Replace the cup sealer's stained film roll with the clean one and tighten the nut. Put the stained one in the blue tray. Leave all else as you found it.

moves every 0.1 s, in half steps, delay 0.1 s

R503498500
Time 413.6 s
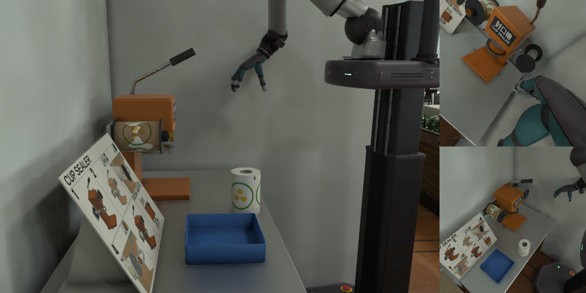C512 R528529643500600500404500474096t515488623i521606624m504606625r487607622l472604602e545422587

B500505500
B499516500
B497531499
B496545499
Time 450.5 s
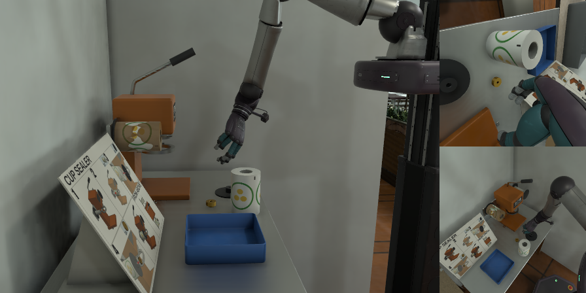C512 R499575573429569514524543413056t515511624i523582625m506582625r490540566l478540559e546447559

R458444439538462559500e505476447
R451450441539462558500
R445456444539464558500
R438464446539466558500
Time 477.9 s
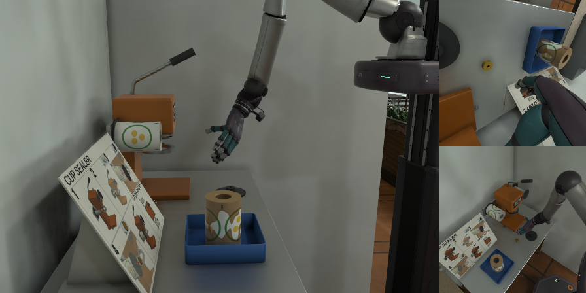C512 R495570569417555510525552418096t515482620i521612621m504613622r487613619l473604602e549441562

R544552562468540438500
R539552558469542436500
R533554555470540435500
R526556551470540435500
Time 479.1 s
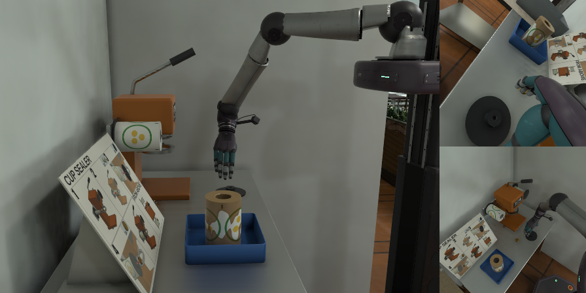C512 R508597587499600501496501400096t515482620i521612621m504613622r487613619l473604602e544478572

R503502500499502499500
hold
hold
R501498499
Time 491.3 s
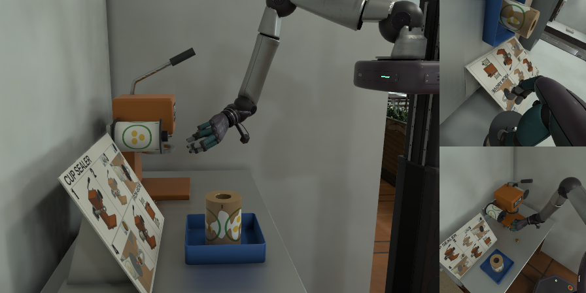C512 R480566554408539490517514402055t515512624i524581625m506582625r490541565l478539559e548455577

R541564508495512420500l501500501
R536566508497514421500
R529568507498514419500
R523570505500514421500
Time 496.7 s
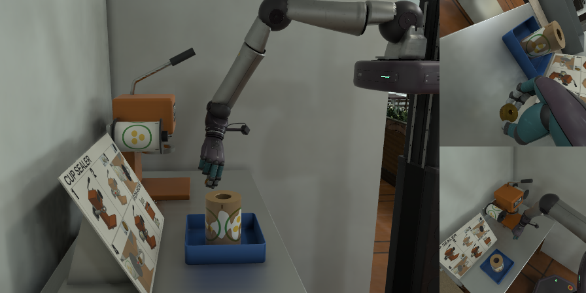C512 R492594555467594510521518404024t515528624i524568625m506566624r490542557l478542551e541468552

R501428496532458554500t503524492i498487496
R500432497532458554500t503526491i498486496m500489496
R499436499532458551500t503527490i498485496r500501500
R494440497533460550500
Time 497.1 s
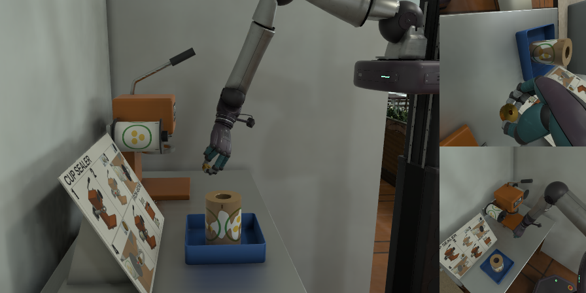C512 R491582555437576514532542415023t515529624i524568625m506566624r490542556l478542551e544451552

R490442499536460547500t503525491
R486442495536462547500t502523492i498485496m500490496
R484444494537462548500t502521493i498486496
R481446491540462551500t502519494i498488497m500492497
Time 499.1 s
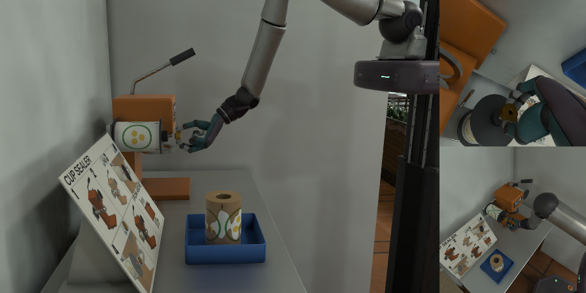C512 R470558551400500492502598480023t515529624i524568625m506566624r490543556l478542551e546450528

hold
Rt502518495
R500496500t502517495
R499496499m500493497
R494496497i498489497
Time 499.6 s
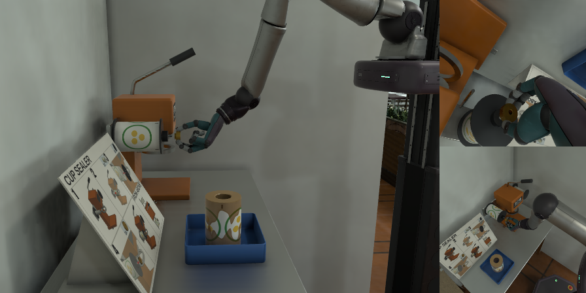C512 R470558551400500492502598480023t515529624i524568625m506566625r490543556l478542551e546450528

R493498499t502516495m500494498
R489498500
R487496502t503518495i498488497m500493498
R487496502t503519494i498487496m500492497
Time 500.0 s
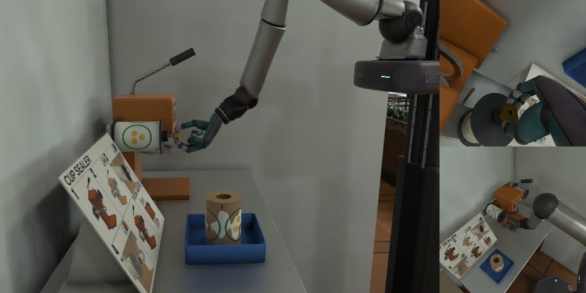C512 R469557550400500492502598480023t515529624i524568625m506566625r490543556l478542551e546450528

R489498500
R492498500
hold
Rt503520493
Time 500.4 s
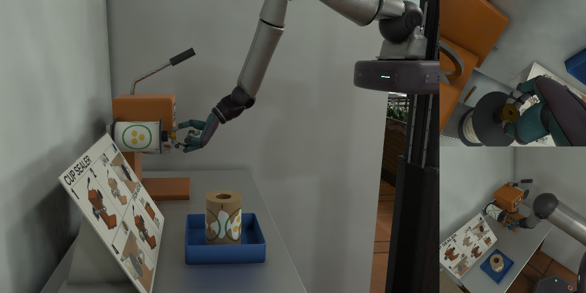C512 R467557550400500492502598480023t515529624i524568625m506566625r490543556l478542551e546450528

Rt503521493m500492497
Ri498486496
Rt503522493m500491497
R502500504
hold
R502502504474500498500t503521493m500492497
R502504504432500497500t503520494i498487496
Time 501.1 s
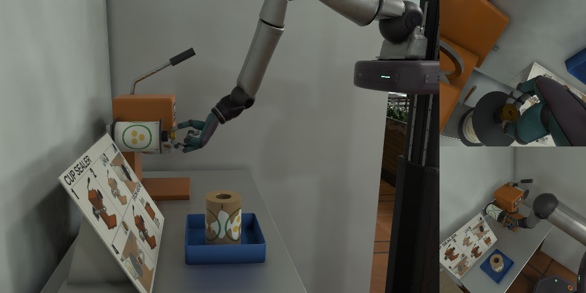C512 R467557550400500492502598480023t515529624i524568625m506566625r490543556l478542551e546450529

R502502504392500493500
R502502504367500491500
R503502503358498489500t504520494i498490497m500494498
R503502503354498491500t505519494
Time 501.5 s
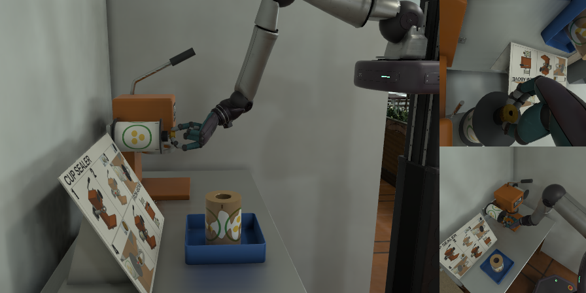C512 R466558550400499493504571430023t513528624i523566625m506565624r490543556l478542551e543452549

R506500503378498491500
R511500502421498495500t506520494e509568579
R514500499t506522493i499489497
R514500499t506522493i499488497m500492497
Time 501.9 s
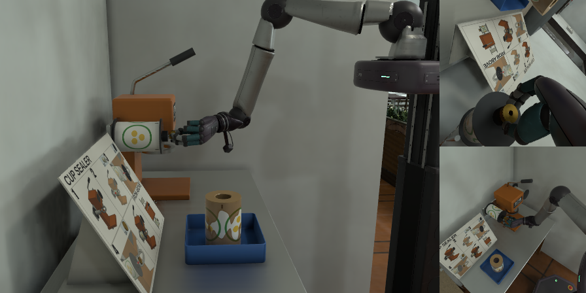C512 R467558551400500493507518402024t514528624i523567625m506566625r490543556l478542551e544465569

hold
hold
Rt504520493m500493497
Rt503518495i498488497m500494498
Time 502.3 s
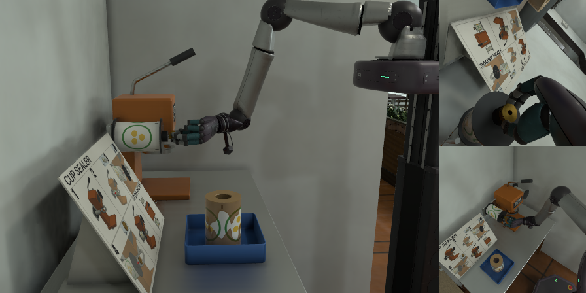C512 R467557551400500493507515401024t515528624i524568625m507566625r490543556l478542551e544467571

R510504498t502514496i498491497m500496498
R504504498t501505499i499497499m500498499
R500504497506500500500t500499500i500501500m500501500
R499502499544500502500t500497500i500503500m500503500
R499502499589500506500t501495500i500505500m500505500
R499500499623500508500t501485500i500514500m500515500r500498503l501498502
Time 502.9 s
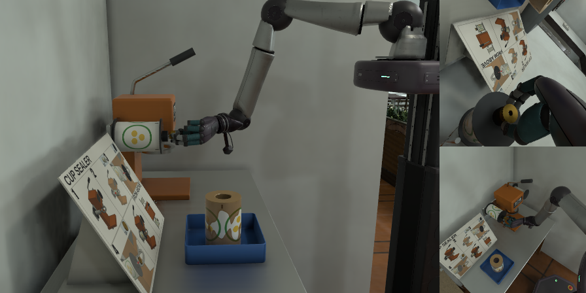C512 R467558551400500493507520402028t514526624i524569625m506568625r490543556l478542551e544466570

R501498499639500508500i500511500m500516500r500497504l500499503
R504498498642500508500t500491500i500507500m500509500r500498507l501498506
R507500501636500508500m500501500l500499505
R503518508599500504500r500499503l500499502
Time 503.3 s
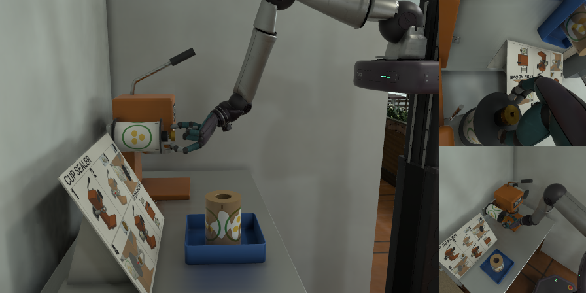C512 R466558551400499492504580440055t515512625i524581625m506584625r490540560l478540554e543452549

R502538515r500500502l500500502
R499554518524502500500r500500502
R499558513507502501500r500500502
R503556494l500500501e491548498
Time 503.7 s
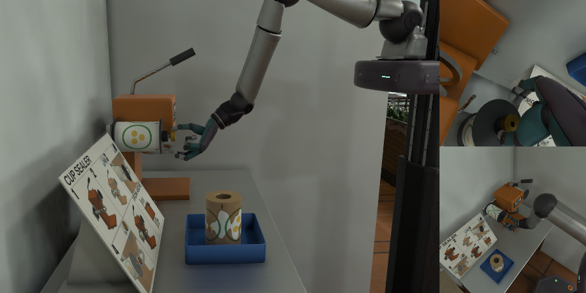C512 R466563552400500491502598479057t515510625i524581625m506581625r490540564l478539558e544455533

R506548473t499506500r500500501
R508526456t497507499
R508500447t494507499l501500501
R505474453t492504499
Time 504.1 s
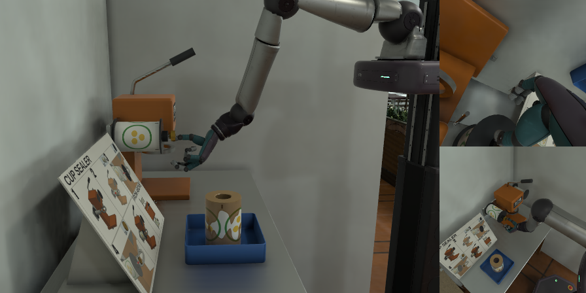C512 R466571551400500492502598480055t521512625i524581625m506581625r490540566l478539559e543462532

R503454467t490499500
R498448496t492493501
R497452521t495489501
R495470544t499488501
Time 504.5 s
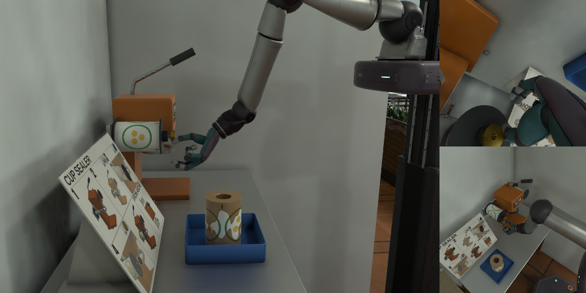C512 R467566545400500492502598480044t511522623i524581625m506581625r490540566l479539560e545458527

R497492554t503489501
R499518551t508492501
R501540534t511498501
R503548506t511504501e489542515
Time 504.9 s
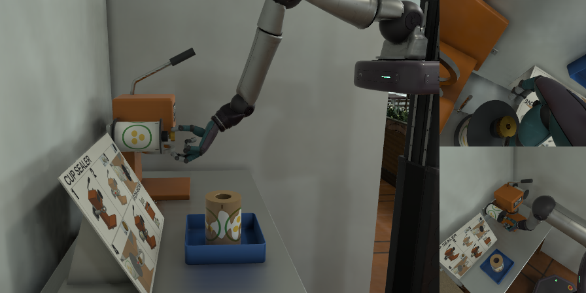C512 R466563551400499492501598480062t506504624i524581625m506581625r490540566l479539560e544456531

R505546480t508509501e494536497
R504526460t504511500
R505502450t499511500
R502476453t495509500
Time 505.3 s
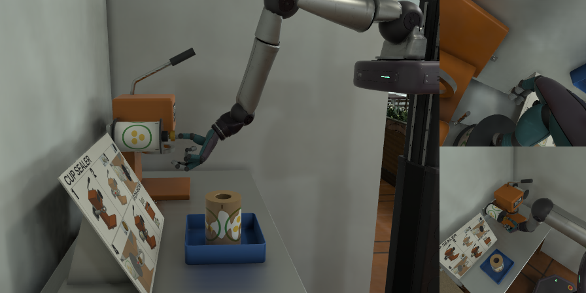C512 R466571551400500492502598480060t522507625i524581625m506581625r490540566l479539560e543462532

R503458462t491505500
R498446485t489498500
R496446510t487490501
R490460534t490483502
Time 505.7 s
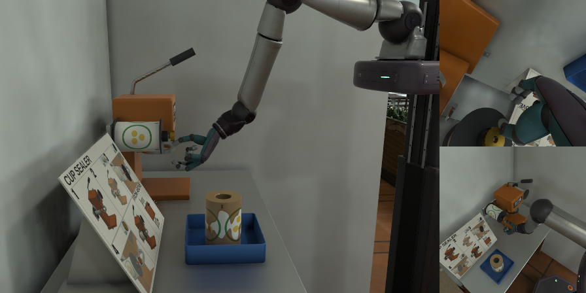C512 R468567545400501492502598480038t520529622i524581625m506581625r490540566l479539560e544458528

R491482551t496478502
R489510553t503479501
R492532541t509487501
R498546514t512496501e489542515
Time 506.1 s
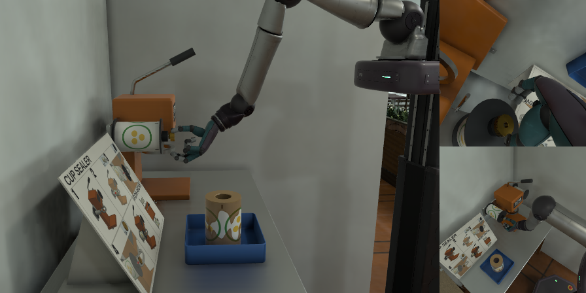C512 R466563550400499492501598480059t504507623i524581625m506581625r490540566l479539560e544455531

R502546486t511503501e493540499
R505532462t507508501e499524483
R505510447t501511500
R505484447t495513500
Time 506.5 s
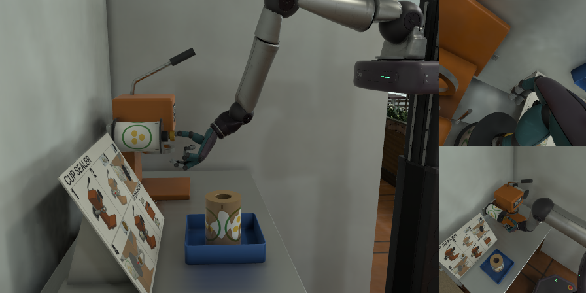C512 R466570552400500492501598480067t522499624i524581625m506581625r490540566l479539560e543461532

R502464456t489512500
R500452476t484508500
R499448499t481500501
R492454520t479490502
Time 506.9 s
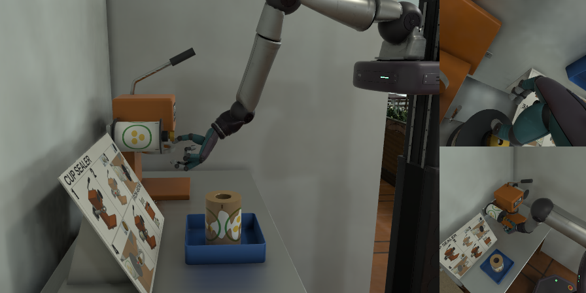C512 R467568547400501493503598479042t532524622i524581625m506581625r490540566l479539560e544458529

R489470536t478479503
R487494537t478470503
R489512530t481463503
R491524510t486457502e491534513
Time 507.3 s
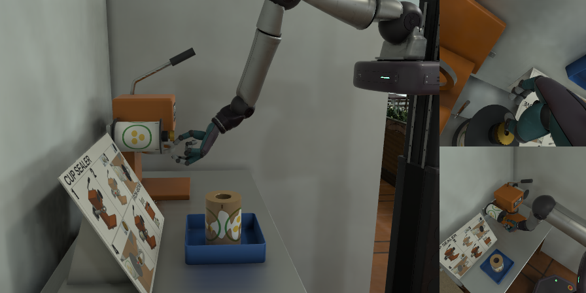C512 R467565551400501492503598479028t515539619i524581625m506581625r490540566l479539560e544456532

R492528488t492456500
R493516464t497458498
R492500447t499462497
R491476445t499468495
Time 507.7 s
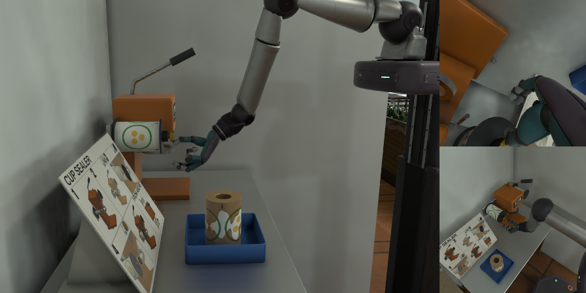C512 R467572552400501492502598480051t507516624i524581625m506581625r490540566l479539560e543462532

R490456452t498473496
R488440475t494477495
R484432496t491478496
R489444512t500483497
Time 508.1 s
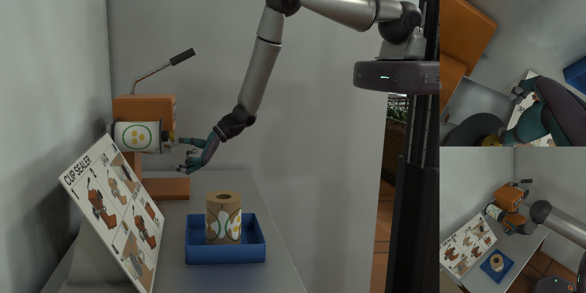C512 R467569544400500492502598479055t511512624i524581625m506581625r490540566l479539560e544459528

R499468510t504509501
R499470518t505517503e504472517
R501468531t504516502e503472527
R501472531t502510501
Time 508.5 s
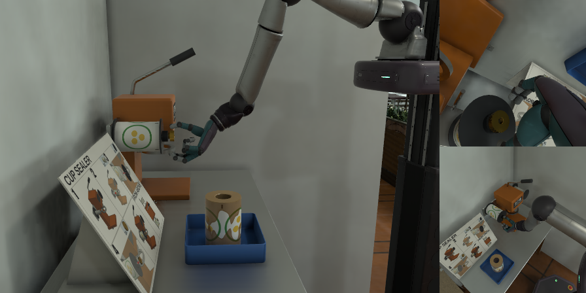C512 R466562546400500492502598480064t513502623i524581625m506581625r490540566l479539560e545453529

hold
hold
hold
hold
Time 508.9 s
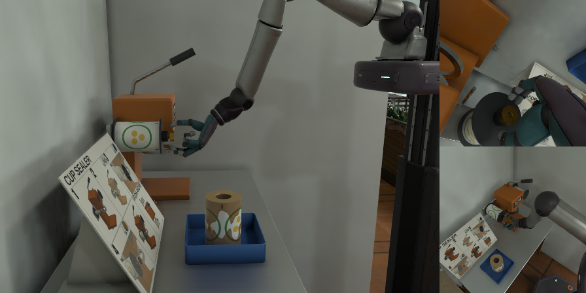C512 R466558550400500492502598480054t515512624i524581625m506581625r490540566l479539560e545450532

R505506486
R507514471
R507524466
R503526476
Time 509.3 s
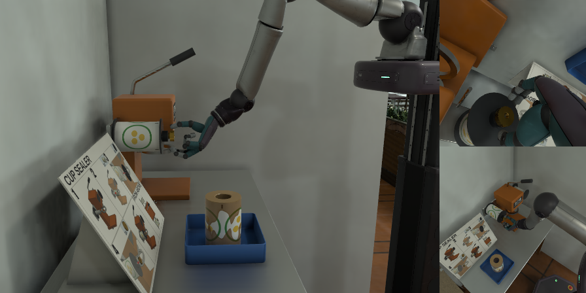C512 R466560548400500492502598480054t515512624i524581625m506581625r490540566l479539560e545451531

R500518506
R498506531
R496510548
R495524550t504502501
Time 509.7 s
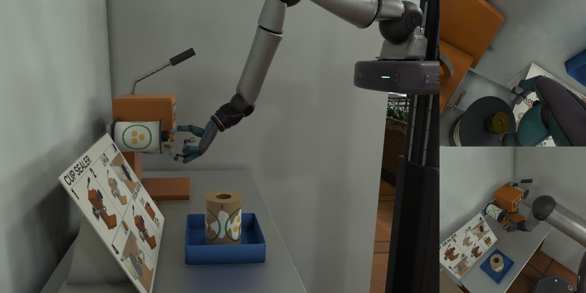C512 R466562547400500491501598480056t511510624i524581625m506581625r490540566l479539560e545454529

R497542536t507504501e487538529
R498552514t508509501
R502546486t505513500
R504530463t501513500
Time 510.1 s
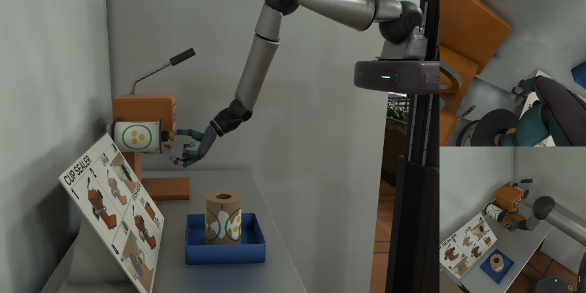C512 R465568553400500492501598480059t519507625i524581625m506581625r490540566l479539560e543459534

R506504452t498509500
R505478453t496504500
R502460469t494500500
R500448489t492495500
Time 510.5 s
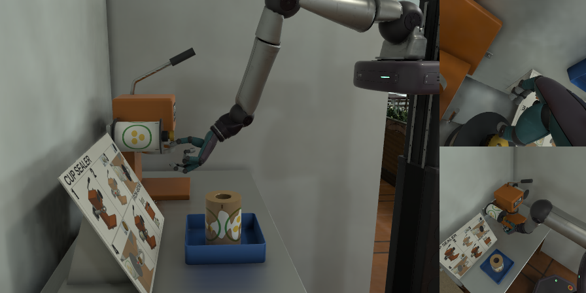C512 R466570546400500492502598479043t521523624i524581625m506581625r490540566l479539560e543461530

R496450516t493489500
R495458538t496484501e503466527
R494482554t501482501e496488537
R495504558t506484501e490508543
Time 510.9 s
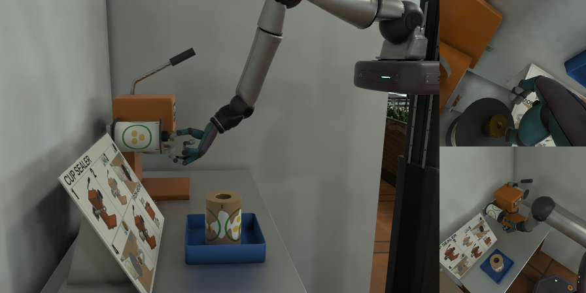C512 R465563547400500491501598480049t506517623i524581625m506581625r490540566l479539560e545455529

R499514548t510492501
R501506531t510499501
R504476501t505504500
R505450480t501507500
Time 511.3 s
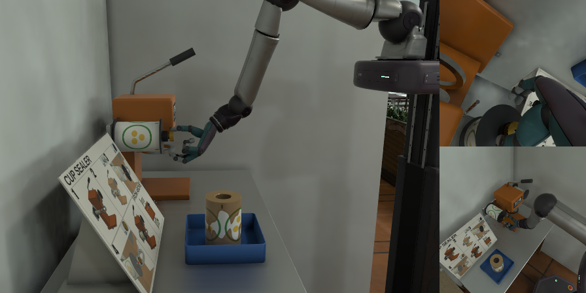C512 R465564554400500492502598480061t516505624i524581625m506581625r490540566l479539560e543456535

R506452476t499507500
R504470484
hold
hold
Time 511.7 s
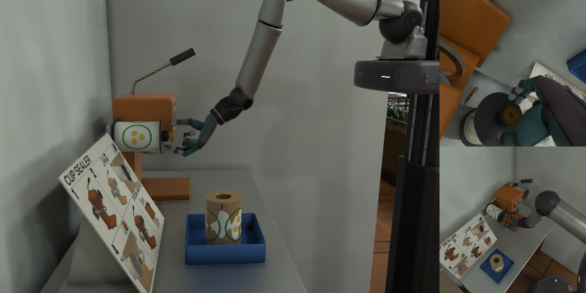C512 R465558551400500492502598480055t516512624i524581625m506581625r490540566l479539560e545450533

hold
hold
Rt499511500i500488500m500488500
hold
R501498499t500511500i500488500m500488500
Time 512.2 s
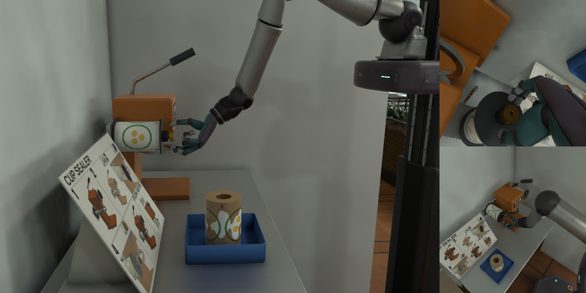C512 R465558551400500492502598480044t515517624i524575625m506576625r490540566l479539560e545450533

Rt500510500i500495500m500495500
Rt500503500i500495500m500495500
Rt500503500i500499500m500499500
R501498501t502518494i499490497m499490496r500500499l500500499
R501498501494500500500t504538483i497480493m499481491r500500497l500500497
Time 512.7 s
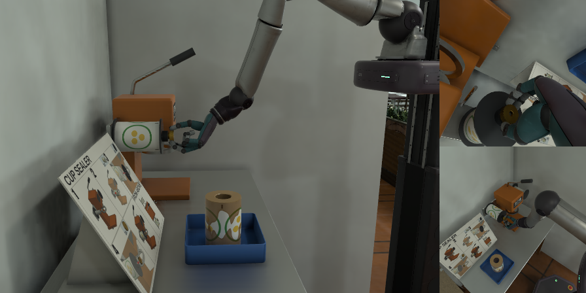C512 R465558550400500492502598480028t515525625i524568626m506568626r490540566l479539560e545450532

R503498503462500497500t506547475i496474490m499476488
R503500503426500495500t506544476i496475490m499478489r500500497
R503500503396500492500t506544477i497474490m499477489r500500497l501500498
R504500501384500491500t506540481i498477492m499480491l501501498
